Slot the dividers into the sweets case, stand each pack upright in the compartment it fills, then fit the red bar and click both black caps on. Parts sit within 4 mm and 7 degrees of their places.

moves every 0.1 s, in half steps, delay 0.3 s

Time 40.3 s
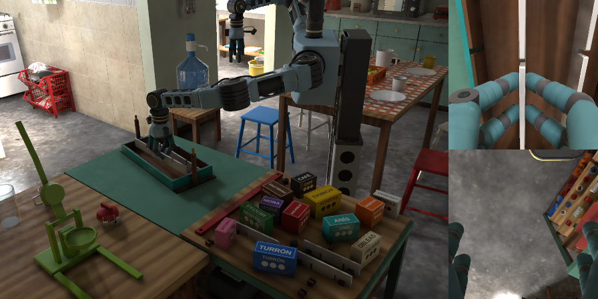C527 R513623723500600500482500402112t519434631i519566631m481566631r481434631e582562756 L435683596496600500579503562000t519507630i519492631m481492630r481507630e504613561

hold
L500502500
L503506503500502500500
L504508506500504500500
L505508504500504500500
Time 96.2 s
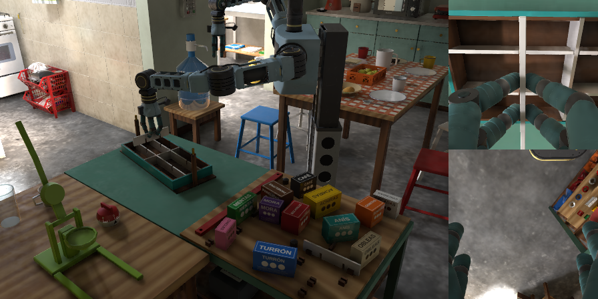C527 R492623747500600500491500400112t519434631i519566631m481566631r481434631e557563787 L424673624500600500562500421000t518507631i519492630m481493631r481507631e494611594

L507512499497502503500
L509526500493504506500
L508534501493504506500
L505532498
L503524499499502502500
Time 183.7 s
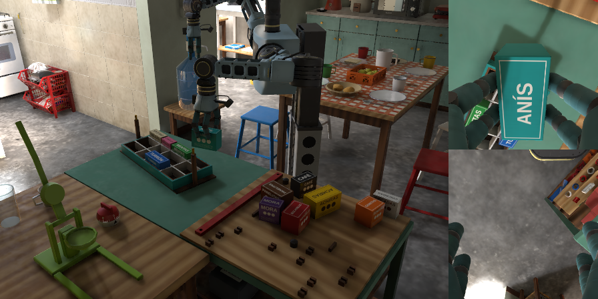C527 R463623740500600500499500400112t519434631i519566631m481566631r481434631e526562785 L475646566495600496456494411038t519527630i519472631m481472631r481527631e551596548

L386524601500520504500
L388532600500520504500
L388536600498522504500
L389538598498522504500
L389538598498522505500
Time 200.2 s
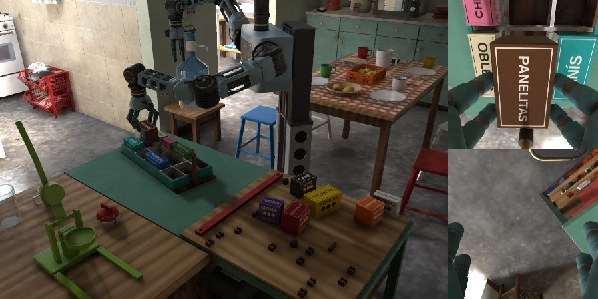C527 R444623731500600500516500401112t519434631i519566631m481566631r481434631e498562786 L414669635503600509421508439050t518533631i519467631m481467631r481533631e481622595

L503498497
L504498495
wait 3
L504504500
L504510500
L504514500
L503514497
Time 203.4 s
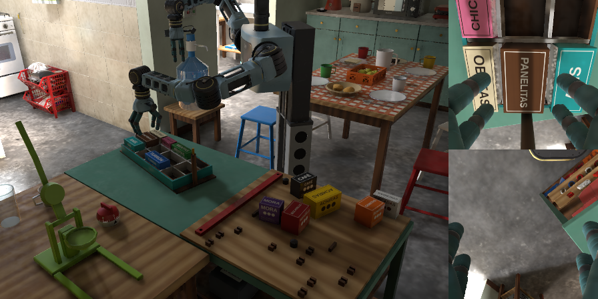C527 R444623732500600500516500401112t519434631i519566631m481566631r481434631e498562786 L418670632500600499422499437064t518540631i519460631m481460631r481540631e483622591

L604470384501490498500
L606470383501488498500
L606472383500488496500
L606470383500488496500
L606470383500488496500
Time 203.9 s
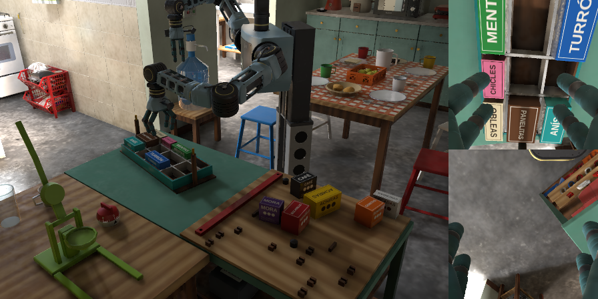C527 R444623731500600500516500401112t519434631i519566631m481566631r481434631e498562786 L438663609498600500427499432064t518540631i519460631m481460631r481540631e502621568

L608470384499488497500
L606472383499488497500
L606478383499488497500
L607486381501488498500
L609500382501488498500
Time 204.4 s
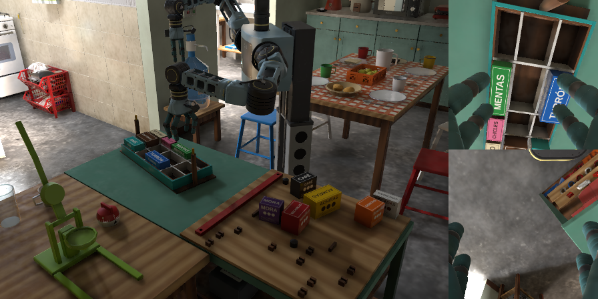C527 R444623731500600500516500401112t519434631i519566631m481566631r481434631e498562786 L461657584499600499434499425064t518540631i519460631m481460631r481540631e532611554

L608512384501488498500
L605520385499488497500e604438531
L604524384498488499500e589450535
L605526385498488499500e576462536
L605526385498488499500
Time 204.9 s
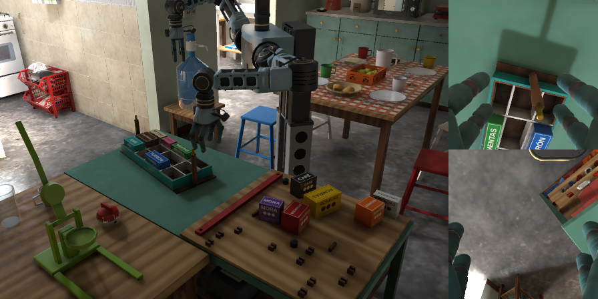C527 R444623731500600500516500401112t519434631i519566631m481566631r481434631e498562786 L485658558500600500440500420064t518540631i519460631m481460631r481540631e561595556

L605526385498488499500
L605526386498488499500
L604526388498488499500
L600526391498488499500e518502510
L591524402498490499500e510512502
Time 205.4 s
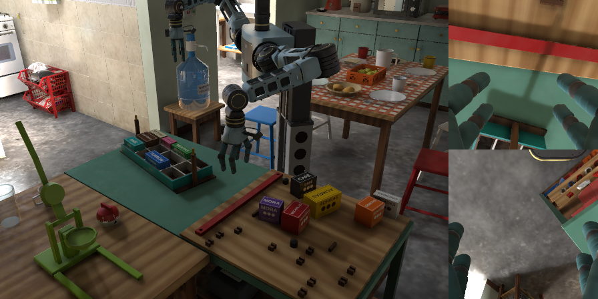C527 R444623731500600500516500401112t519434631i519566631m481566631r481434631e498562786 L508664532500600501448500415064t518540631i519460631m481460631r481540631e574588563

L579520415498490499500
L561514435
L544510454496494498500
L524506476
hold
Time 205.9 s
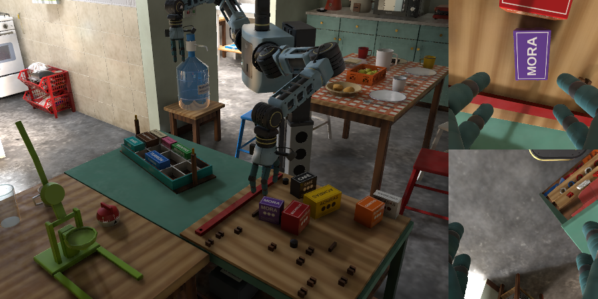C527 R444623731500600500516500401112t519434631i519566631m481566631r481434631e497562786 L527669511499600501455501411064t518540631i519460631m481460631r481540631e577589564

hold
hold
hold
hold
hold
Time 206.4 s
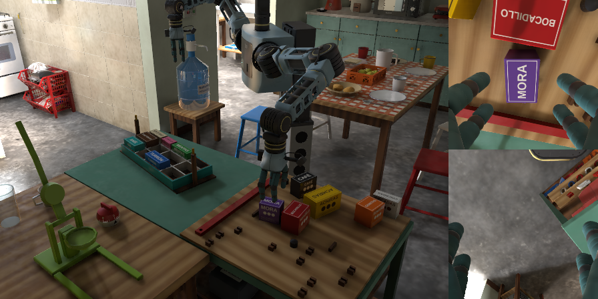C527 R444623731500600500516500401112t519434631i519566631m481566631r481434631e497562786 L530670508500600499456500410064t518540631i519460631m481460631r481540631e576590564

L500496504
hold
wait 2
L500516504t500499501i500501500r500499500
L500534504t500495501i500506500m500506500r500494500
L500552504t500499500i500501500m500500499r500499500
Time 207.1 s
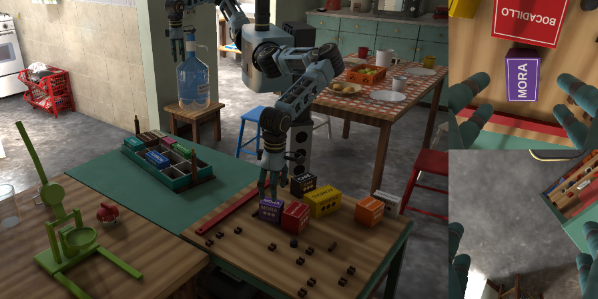C527 R444623731500600500516500401112t519434631i519566631m481566631r481434631e497562786 L530670508500600499456500410064t518540631i519460631m481460631r481540631e576589564

L501556503t500496500i500506500m500506500r500494500
L501550503500500500500t500501500i500499500m500499500r500501500
L503538503
L503520503
hold
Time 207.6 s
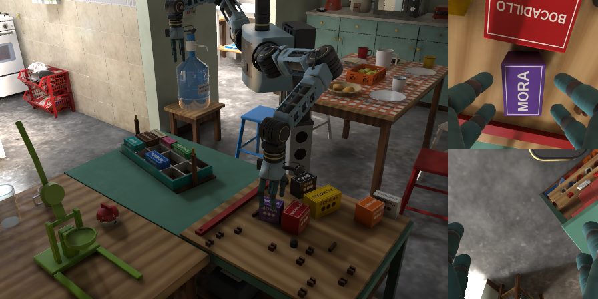C527 R444623731500600500516500401112t519434631i519566631m481566631r481434631e497562786 L529680509500600500456500410056t518537631i519464631m481464631r481536631e573592562

Li500499500
L501498503
hold
Lt500494500i500506500m500506500r500494500
Lt500488500i500512500m500512500r500488500
Lt500488500i500512500m500512500r500488500
Lt500498500i500503500m500503500r500497500
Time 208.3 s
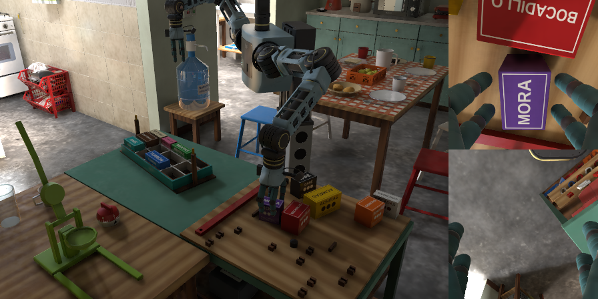C527 R444623731500600500516500401112t519434631i519566631m481566631r481434631e497562786 L529683509500600500456500410060t518538631i519462631m481462631r481538631e573592561

Lt500493498i500511497m500511497r500489497
Lt500486496i500521494m500521494r500479494
Lt500482494i500527491m500527491r500473491
hold
L502494501
L501480503r500476492
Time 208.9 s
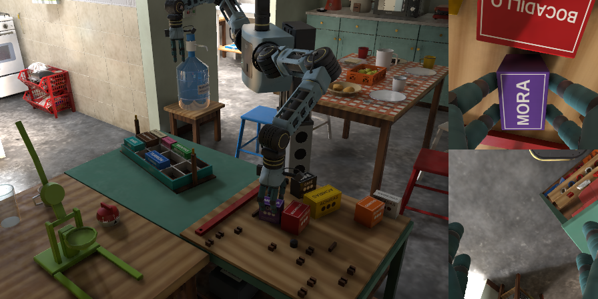C527 R444623731500600500516500401112t519434631i519566631m481566631r481434631e497562786 L529683509500600500456500410038t518527630i519472631m481472631r481527631e573592561

L500464504i500526491
L486444516500502500500
L470432533499504502500e517486512
L445428556501508503500e518484514
L423432575501510503500e509488508
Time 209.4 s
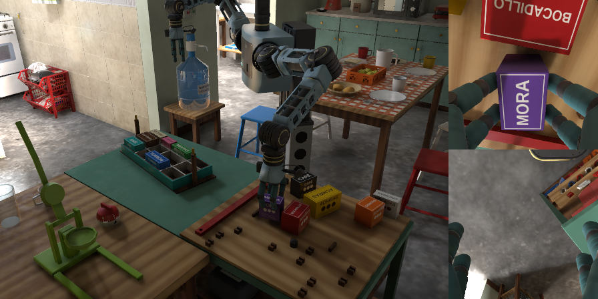C527 R444623731500600500516500401112t519434631i519566631m481566631r481434631e497562786 L529678509500600500456500410038t518526630i519472631m481472631r481527631e574591562

L406436590501512503500e497492501
L399440595500512504500e489496495
L396444598500512504500e480506487
L396444598500512504500
L395446600500512504500
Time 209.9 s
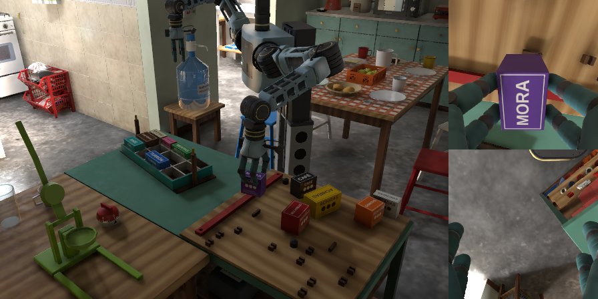C527 R444623731500600500516500401112t519434631i519566631m481566631r481434631e497562786 L512663525498600499450498414038t518526630i519472631m481472631r481527631e576588564

L397446601500512504500
L397446601500514504500
L395448600502514505500
L395454600502514505500
L392464601502512505500
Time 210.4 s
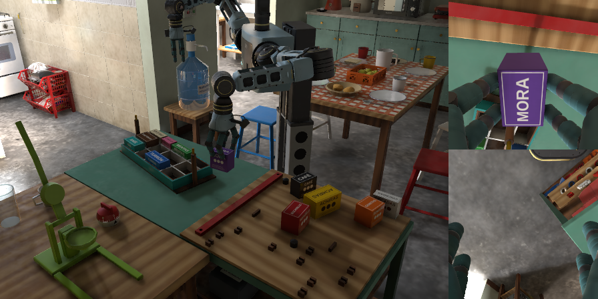C527 R444623731500600500516500401112t519434631i519566631m481566631r481434631e497561786 L488651546496600498442496419038t518526630i519472631m481472631r481527631e566592558

L391480603500512504500
L391496605500512504500
L391516603500514504500
L394530602500514504500
L395540600500514504500e378552534
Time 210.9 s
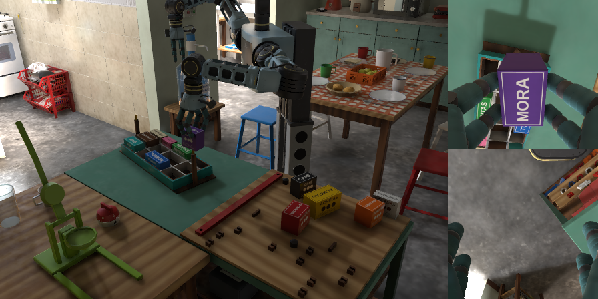C527 R444623731500600500516500401112t519434631i519566631m481566631r481434631e498561786 L464645567493600499434494425038t518526630i519472631m481472631r481527631e541606553

L397544601499512506500
L397548601499512506500
L397548599499512506500
L402548594499512506500t500485496
L408548586499512506500
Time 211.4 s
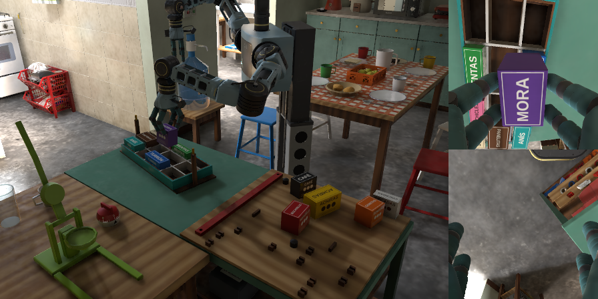C527 R444623731500600500516500401112t519434631i519566631m481566631r481434631e498562786 L437654591491600500427493432038t518526630i519472631m481472631r481527631e513618560

L426550570499510506500
L447554551
L473552527500504504500
L490546509
L501532498
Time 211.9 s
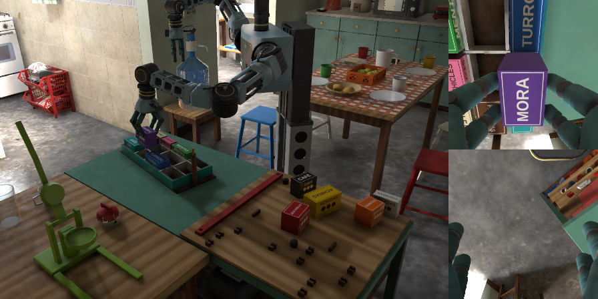C527 R444623731500600500516500401112t519434631i519566631m481566631r481434631e498562786 L420664607489599500423491437038t518526630i519472631m481472631r481527631e495623575

hold
hold
hold
hold
hold
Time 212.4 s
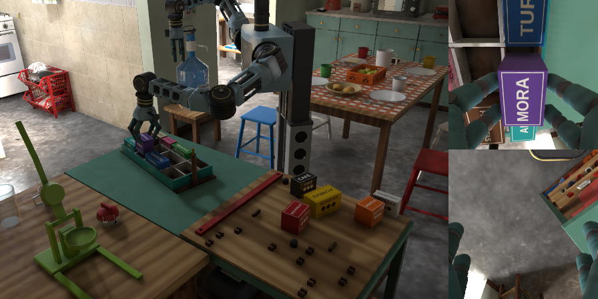C527 R444623731500600500516500401112t519434631i519566631m481566631r481434631e498562786 L419671608487599501422490438038t518526630i519472631m481472631r481527631e495625576

hold
L503498497
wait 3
L503500497
L504502495499502502500
L506508496
L505510498
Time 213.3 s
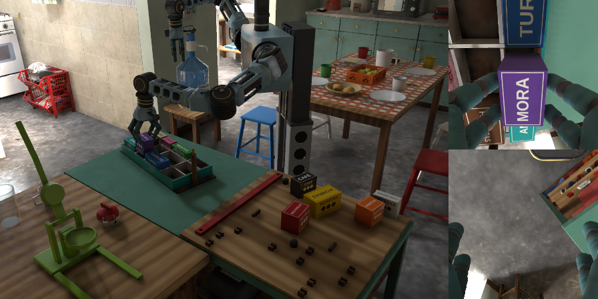C527 R444623731500600500516500401112t519434631i519566631m481566631r481434631e498562786 L419671608487599501422490438038t518526630i519472631m481472631r481527631e495625576

L510510498
L512506499
L509510500501500494500
L500516500499500488500
L491526500497500481500
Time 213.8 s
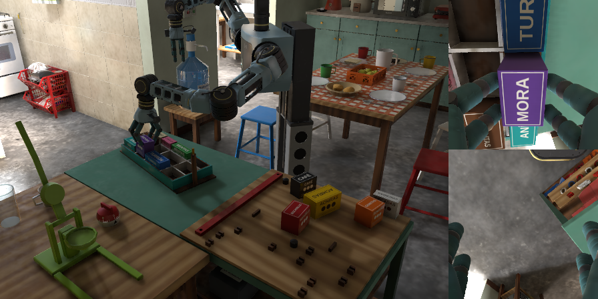C527 R444623731500600500516500401112t519434631i519566631m481566631r481434631e498562786 L420673607487599500422490439038t518526630i519472631m481472631r481527631e497626574

L487530499498500479500
L489532500498500484500
L496528498
L500524500
L504518500500500500500
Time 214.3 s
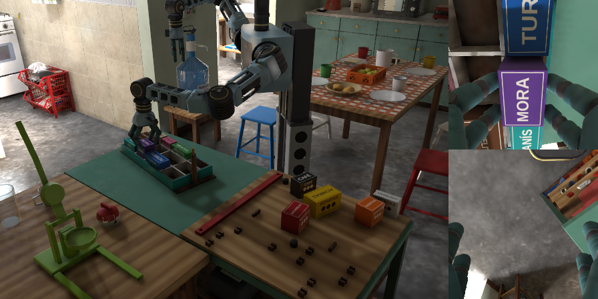C527 R444623732500600500516500401112t519434631i519566631m481566631r481434631e498562786 L418678607497600500421498439038t518526630i519472631m481472631r481527631e491626581

L504512500
hold
hold
hold
Lt500493499i500514497m500513497r500487497
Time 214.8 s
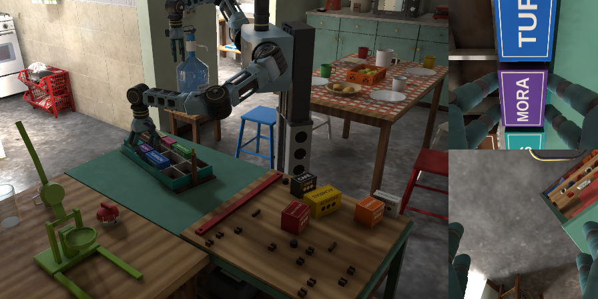C527 R444623731500600500516500401112t519434631i519566631m481566631r481434631e498562786 L418682607500600500421500439038t518527630i519472631m481472631r481527631e491628582

L502498501t500501500i500499500m500500499r500499500
Lt500502500i500498500m500498500r500502500
L503494499t500504500i500496500m500496500r500504500
L505478498t500510500i500490500m500490500r500510500
L511458494500502500500t500517500i500483500m500483500r500517500
L530448482500508500500t500513500i500488500m500487500r500513500
L551446468500512500500m500493500
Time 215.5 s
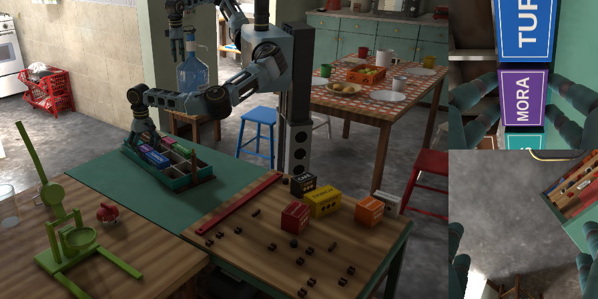C527 R444623731500600500516500401112t519434631i519566631m481566631r481434631e498562786 L418681607500600500421500439048t518532631i519467631m481468631r481532631e491627581

L582448449500520500500
L606452433500526500500
L623456423501530498500
L629456419501530498500
L631456420500532496500
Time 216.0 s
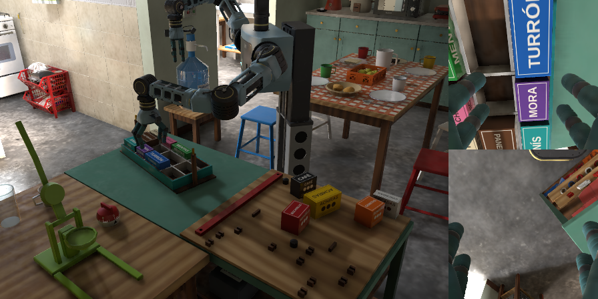C527 R444623731500600500516500401112t519434631i519566631m481566631r481434631e498562786 L433669598498600499413498450073t518545631i519456631m481456631r481544631e502624569

L631456420500532496500
L631454420500532496500
L633456421500532496500
L635464422502532496500
L636474420501532498500
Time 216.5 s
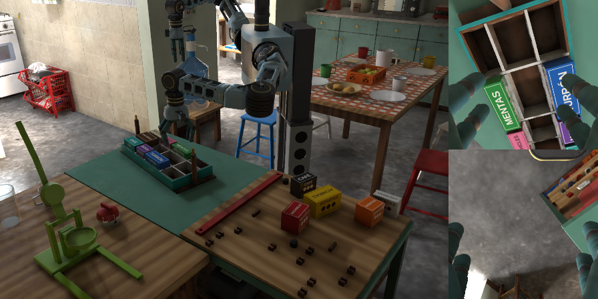C527 R444623731500600500516500401112t519434631i519566631m481566631r481434631e498562786 L459661582498600499405498469073t518545631i519456631m481456631r481544631e531613554

L636490420501532498500e651404534
L638502421499532497500e641416551
L638510421501532498500
L639514421501532498500
L639516421499532497500
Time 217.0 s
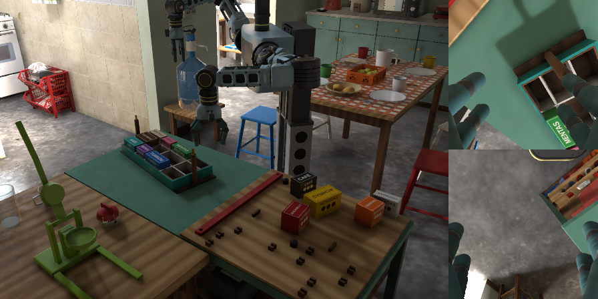C527 R444623731500600500516500401112t519434631i519566631m481566631r481434631e498562786 L488656565499600500400499494073t518545631i519456631m481456631r481544631e565592558

L639516423498532499500
L637514423498534499500e573482572
L638514425499534497500e563496565
L639516423499534497500e554504556
L639516423499532497500e544508548
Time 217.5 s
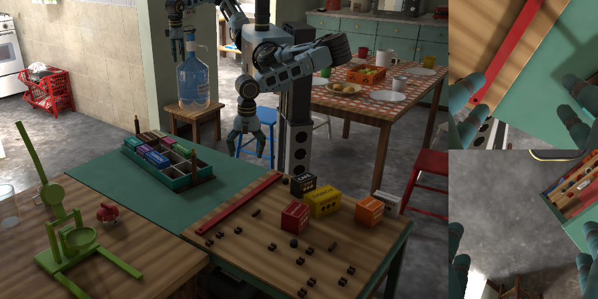C527 R444623731500600500516500401112t519434631i519566631m481566631r481434631e497562786 L519660547499600500402499519073t518545631i519456631m481456631r481544631e587582575

L639516423498532499500e535512539
L638516425498532499500
L640516426499532497500e513504519
L640516426497532497500e506506507
L640516426497534497500
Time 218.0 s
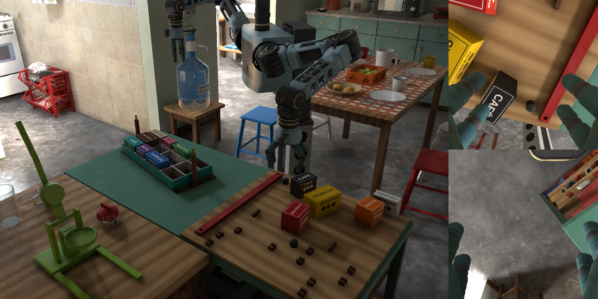C527 R444623731500600500516500401112t519434631i519566631m481566631r481434631e497562786 L549664531498600501410498543073t518545631i519456631m481456631r481544631e597584586

L638514425496534498500
L637514427498532499500
L632514429499532497500
L619514439497528497500
L600512446497524497500
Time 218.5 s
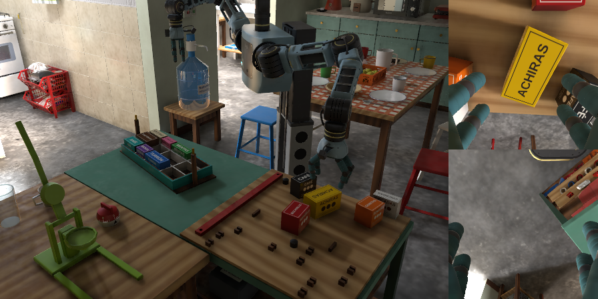C527 R444623731500600500516500401112t519434631i519566631m481566631r481434631e497562786 L580668515498600501423498564073t518545631i519456631m481456631r481544631e598589585

L578508458497518497500
L555504470497514497500
L531502483
hold
hold
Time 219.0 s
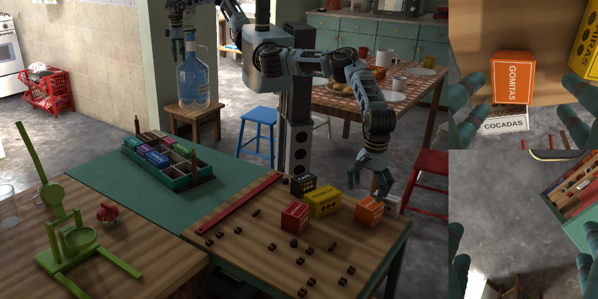C527 R444623731500600500516500401112t519434631i519566631m481566631r481434631e498562786 L602670504499600501435499576073t518545631i519456631m481456631r481544631e594598578

hold
hold
hold
L497498501
hold
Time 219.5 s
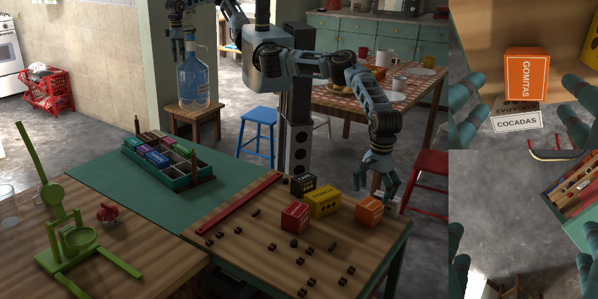C527 R444623731500600500516500401112t519434631i519566631m481566631r481434631e498562786 L603671503500600500436500577073t518545631i519456631m481456631r481544631e594598577

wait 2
L497512503500502500500
L496528505
L496544505
L498550504
L499546502
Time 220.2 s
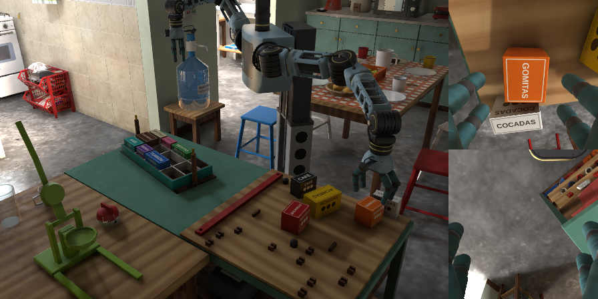C527 R444623731500600500516500401112t519434631i519566631m481566631r481434631e498562786 L603673503500600500437500577073t518545631i519456631m481456631r481544631e593599577

L499534502
L499518502
hold
hold
hold
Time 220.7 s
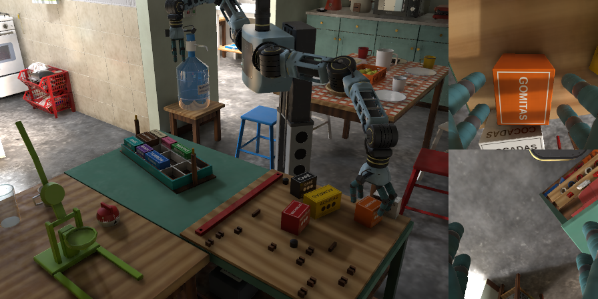C527 R444623731500600500516500401112t519434631i519566631m481566631r481434631e498562786 L602682503500600500437500578073t518545631i519456631m481456631r481544631e593604575

hold
hold
L503498503
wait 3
Lt501493500i500506500m500506500r500494500
Lt501487500i500512500m500512500r500488500
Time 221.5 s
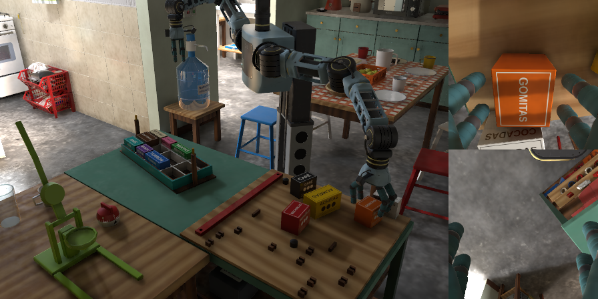C527 R444623731500600500516500401112t519434631i519566631m481566631r481434631e498562786 L602682503500600500437500578073t518545631i519456631m481456631r481544631e593604576

Lt500487500i500512500m500512500r500488500
Lt500498500i500503500m500503500r500497500
Lt500494500i500510499m500510499r500490499
Lt500487498i500520496m500520496r500481496
Lt500482496i500527493m500527493r500474493
Lr500475494
L499496502i500525494m500525494
L497478503
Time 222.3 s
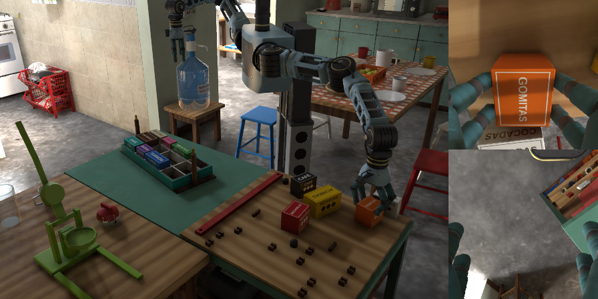C527 R444623731500600500516500401112t519434631i519566631m481566631r481434631e498562786 L603682503500600500437500578050t519532630i519466631m481466631r481533631e593604576

L490456507500498500500t500485497r500477494e510480511
L471434516500492500500
L448422525500488500500
L418420538501482498500
L396424548501476498500
L377442557501472498500
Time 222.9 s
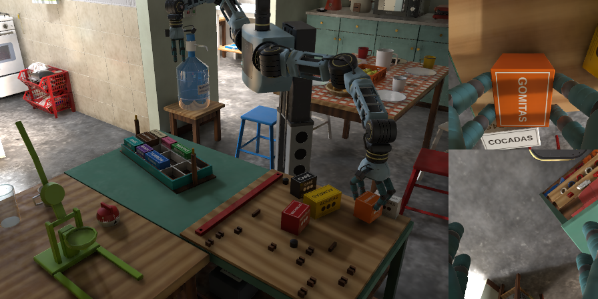C527 R444623731500600500516500401112t519434631i519566631m481566631r481434631e497561786 L600674504500600500435500576050t519532630i519466631m481466631r481533631e595597579

L369458565502468501500e502452525
L365472568502468501500
L365476569502468501500
L364478571503468499500
L365478574503466499500
